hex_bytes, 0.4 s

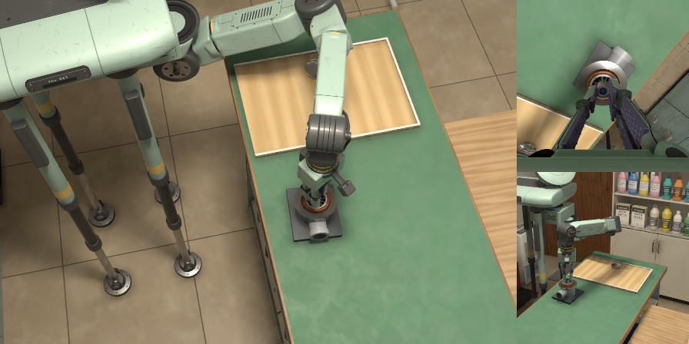R 113 1312 635, 0 100 0, -74 0 -67, 19. Camera 1423, -1 89 46, 100 1 0

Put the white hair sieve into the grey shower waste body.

80180186B800800800EBB
